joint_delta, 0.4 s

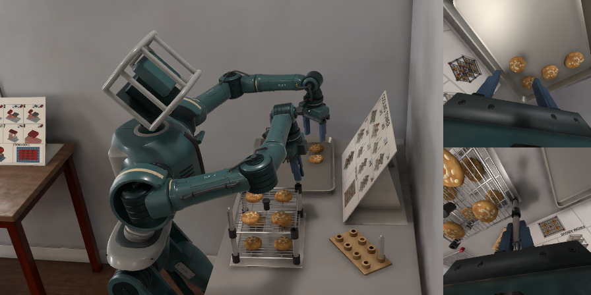R joints 100 -5 -88 79 -90 94 -80, 432 107 167, 16 -5 -99, 28 96 0, 14. L joints 87 69 -81 84 -92 95 -121, 473 456 115, 0 0 -100, -71 71 0, 68. Torso joints 367. Base. Camera 539 -1399 1127, -19 85 -49, 98 16 -11

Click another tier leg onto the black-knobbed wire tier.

R492502492507494492504486 B500500500
